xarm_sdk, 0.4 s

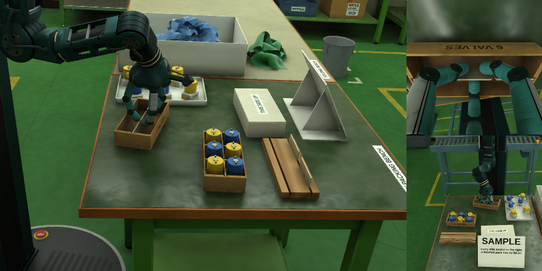R 316 40 33, -10 -2 -100, -51 -86 6, 21, tips 0 -19 153, 16 9 152, -16 9 153. Base. Camera 570 -986 586, -9 87 -49, 99 14 7
arm.set_servo_cartesian([316.0, 39.9, 32.9, 176.3, 4.3, -31.2])
arm.set_gripper_position(120)
arm.move_thumb(0.0, -18.7, 152.8)
arm.move_index(16.1, 9.3, 152.1)
arm.move_middle(-16.4, 9.5, 152.7)
base.move(0.0, 0.0, 0.0)

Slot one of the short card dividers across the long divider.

arm.set_servo_cartesian([316.7, 39.4, 54.3, 176.3, 4.3, -31.2])
arm.move_thumb(0.0, -19.2, 152.7)
arm.move_index(16.7, 9.7, 152.8)
arm.move_middle(-16.4, 9.7, 152.6)
